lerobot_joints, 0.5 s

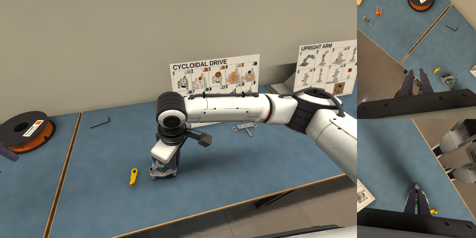R joints 72 20 -86 107 73 -93 36, 374 -30 95, 0 0 -100, -77 63 0, 7. L joints 109 73 -83 125 -70 107 -71, 330 311 305, 0 0 -100, 82 -58 0, 21. Torso joints 389. Base. Head -9 48. Camera 148 -12 576, 66 -10 -74, -15 -99 0
{"right_j1.pos": 72.1, "right_j2.pos": 19.8, "right_j3.pos": -85.7, "right_j4.pos": 107.2, "right_j5.pos": 73.2, "right_j6.pos": -93.4, "right_j7.pos": 35.6, "right_grip.pos": 6, "left_j1.pos": 109.0, "left_j2.pos": 73.5, "left_j3.pos": -83.4, "left_j4.pos": 124.9, "left_j5.pos": -70.4, "left_j6.pos": 107.0, "left_j7.pos": -70.5, "left_grip.pos": 16, "t1.pos": 388.6, "forward.pos": 0.0, "left.pos": 0.0, "turn_left.pos": 0.0, "pan.pos": -8.5, "tilt.pos": 48.1}

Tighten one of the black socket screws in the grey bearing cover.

{"right_j1.pos": 66.1, "right_j2.pos": 18.7, "right_j3.pos": -79.5, "right_j4.pos": 106.7, "right_j5.pos": 68.9, "right_j6.pos": -98.6, "right_j7.pos": 96.1, "right_grip.pos": 4, "left_j1.pos": 109.0, "left_j2.pos": 73.5, "left_j3.pos": -83.4, "left_j4.pos": 124.9, "left_j5.pos": -70.5, "left_j6.pos": 107.0, "left_j7.pos": -70.6, "left_grip.pos": 16, "t1.pos": 388.4, "forward.pos": 0.0, "left.pos": 0.0, "turn_left.pos": 0.0, "pan.pos": -8.7, "tilt.pos": 48.0}
